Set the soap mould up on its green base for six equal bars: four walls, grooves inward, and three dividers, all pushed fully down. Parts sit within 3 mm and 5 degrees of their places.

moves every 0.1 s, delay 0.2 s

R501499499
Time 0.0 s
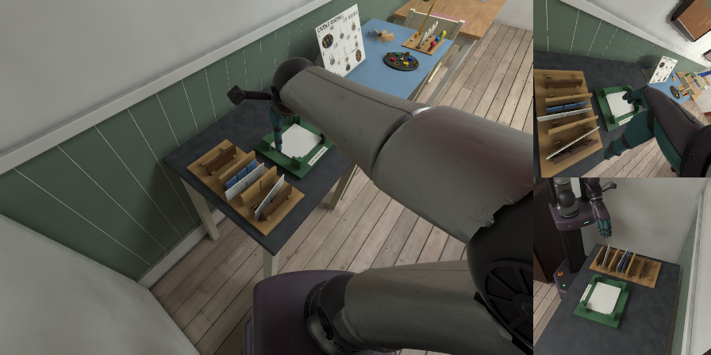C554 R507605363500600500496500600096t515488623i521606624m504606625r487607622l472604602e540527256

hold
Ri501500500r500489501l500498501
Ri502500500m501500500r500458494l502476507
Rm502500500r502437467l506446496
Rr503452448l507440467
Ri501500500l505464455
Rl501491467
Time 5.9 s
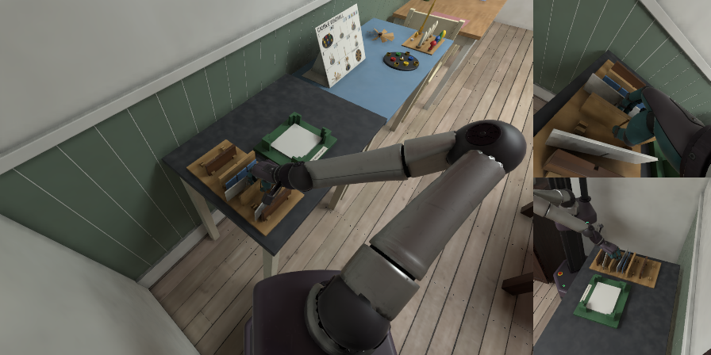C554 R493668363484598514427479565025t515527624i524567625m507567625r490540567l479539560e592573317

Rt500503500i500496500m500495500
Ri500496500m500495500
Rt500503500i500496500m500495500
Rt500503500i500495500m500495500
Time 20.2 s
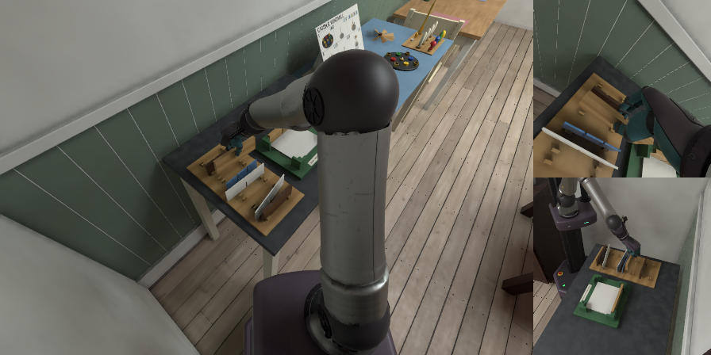C554 R473647384500600500426500567007t515534624i523556625m507555626r491541558l479540553e524540306

R503498500
R512498503t500517494r500501499l500501499
R524498507500499500500
R541498513501498499500
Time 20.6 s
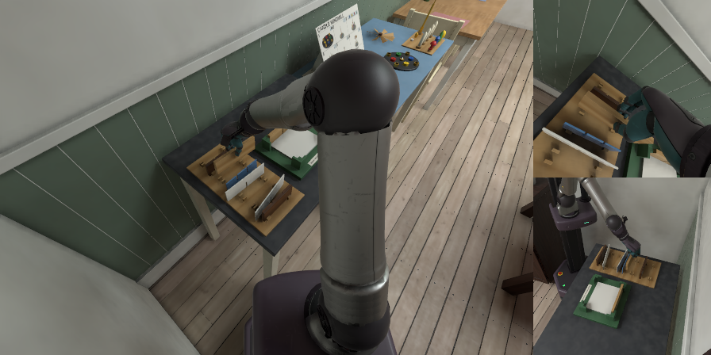C554 R473647384500600500426500567007t516534624i524556625m507555626r490541557l478541552e524540306

R554498518
R563498521501498499500e526503509
R566498523501498499500
R567498523501497498500
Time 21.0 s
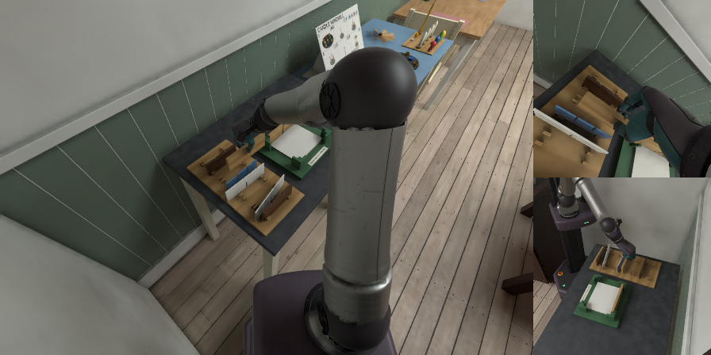C554 R485647388501600501425500566007t515534624i524556625m507555626r490542556l478542551e530540307

R567497523501497498500
R568498523501497498500
R568498523
R567498522501498498500
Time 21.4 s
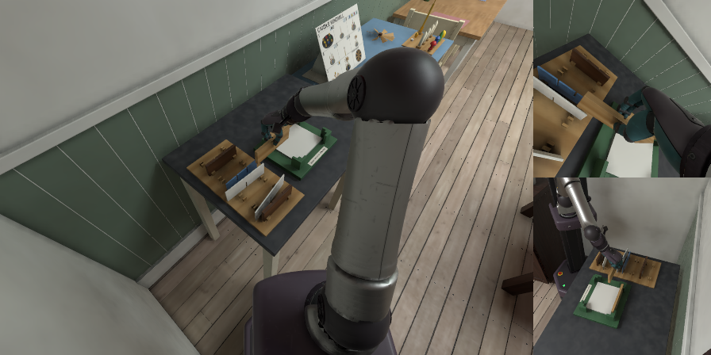C554 R508647397503600502423501563007t515534624i524556625m507555626r490542556l478542551e539542311

R565498521501498498500
R558500519501498498500e519515515
R548504516501498499500
R530509510
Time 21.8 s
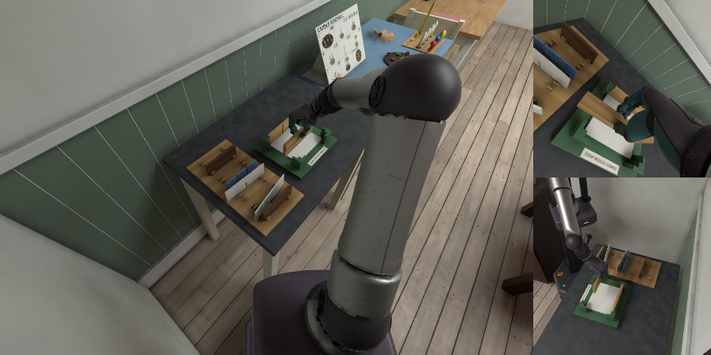C554 R534646406505600503421502561007t515534624i524556625m507555626r490542556l478542551e550548317

R514513504
R504510500
R500505499
Rm498488494r500501500
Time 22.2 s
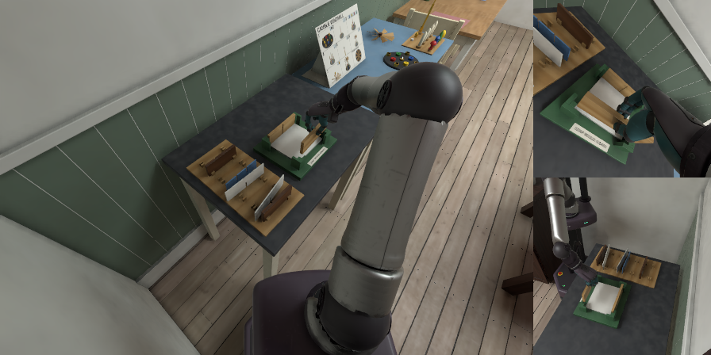C554 R544649410506600504420502560007t515534624i524556625m507555626r490542556l478542551e554551320

hold
hold
hold
hold
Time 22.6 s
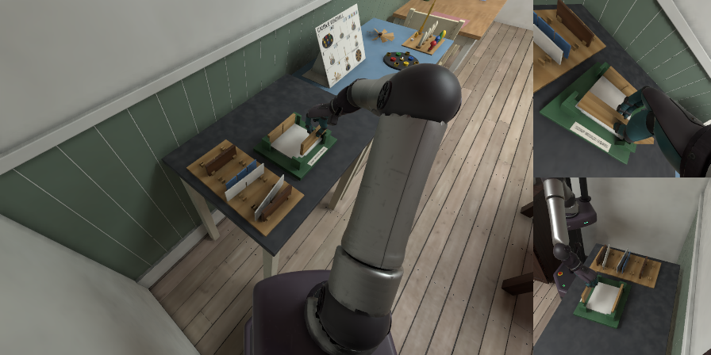C554 R544651410506600504420502560007t515534624i524556625m506555626r490543556l478542551e554552320

hold
hold
R499499499
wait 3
R501502499
R501506500499501500500
R501508499
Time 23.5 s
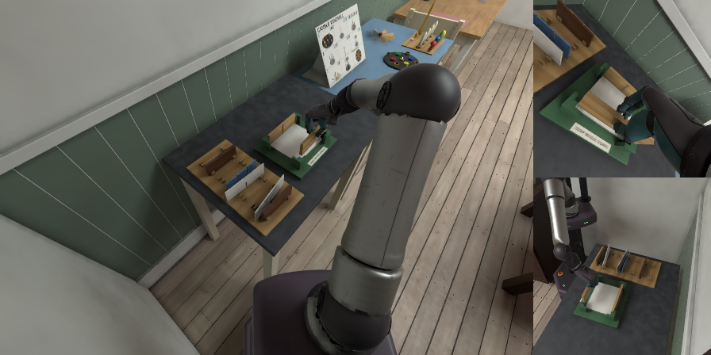C554 R544651410506600504420502560007t515533624i524556625m506555626r490543556l478542551e554552320

R500508499
R499504498
R498502497
R498500497
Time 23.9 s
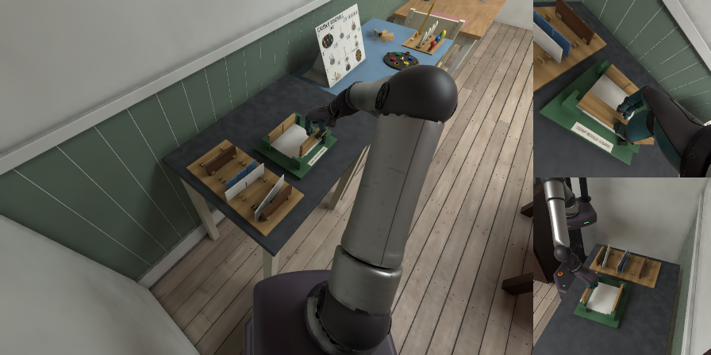C554 R544654410506600503420503560007t515533624i524556625m506555626r490543556l478542551e554553321

R499501497
R500502499
R500504499499500501500
R501504500498500502500
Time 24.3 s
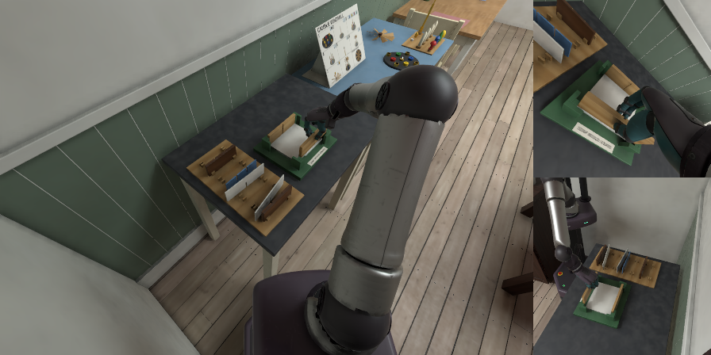C554 R544654410506600503420503560007t515533624i524556625m506555626r490543556l478542551e554553321

R502504500498500502500
hold
hold
hold
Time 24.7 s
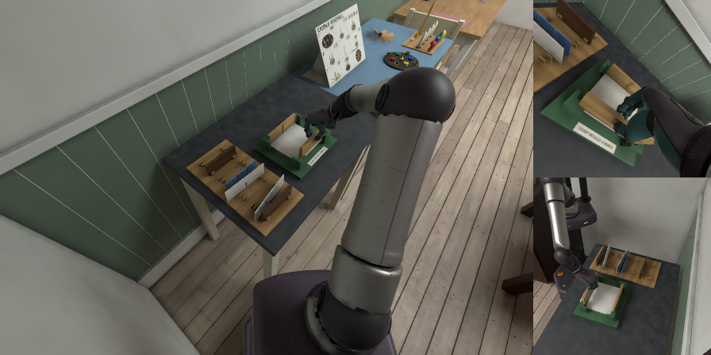C554 R544656410504600501420503560007t515533624i524556625m506555626r490543556l478542551e555554323

R501503499499500501500
R503508498
R503514498
R502516499
R500516499
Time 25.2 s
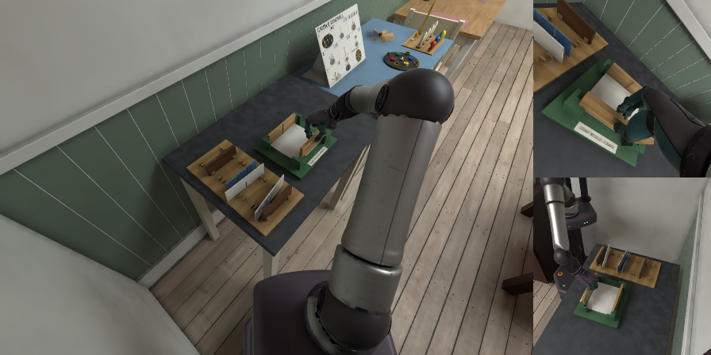C554 R544658410503600500420503560007t515533624i524556625m506555626r490543556l478542551e556556324

R500513499
R500511499
R501509499
R500506499
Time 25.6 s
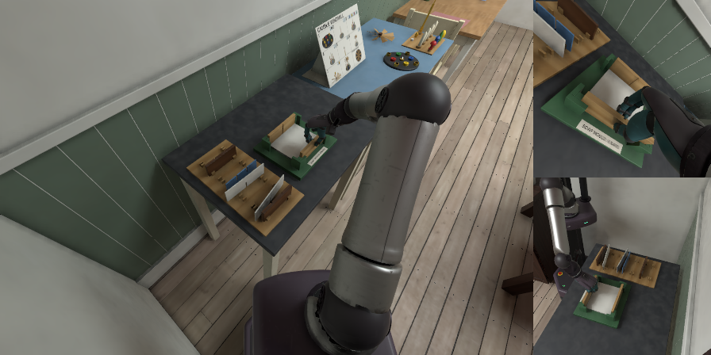C554 R544663410503600500420503560007t515533624i524556625m506555626r490543556l478542551e557558326

R500502499
hold
hold
Rt500509498i499496499m500494497
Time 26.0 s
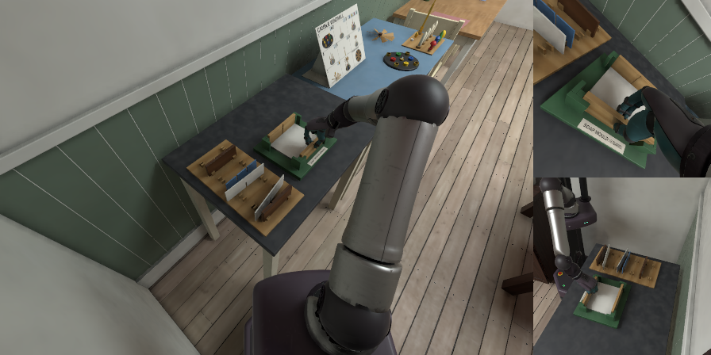C554 R545665410503600500420503560007t515533624i524556625m506555626r490543556l478542551e558559327

Rt500501500i500501500m500499500
Rt500498500i500502500m500502500
Rt500497500i500504500m500504500
Rt500492500i501511500m500513500r500499502l500499501
Rt500492500i500510500m500512500r500500504l501497503
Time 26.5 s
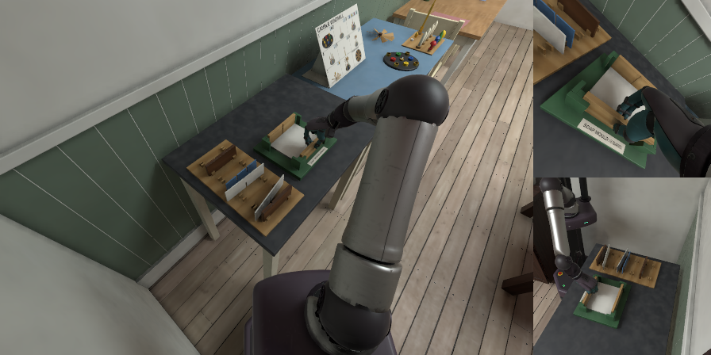C554 R545665410503600500420503560011t515531625i524557625m506556626r490543556l478542551e558559327

Rt500498500i500506500m500507500r500499503l500499504
Rr500498506l500499503
Rl500501504
Rr500499505
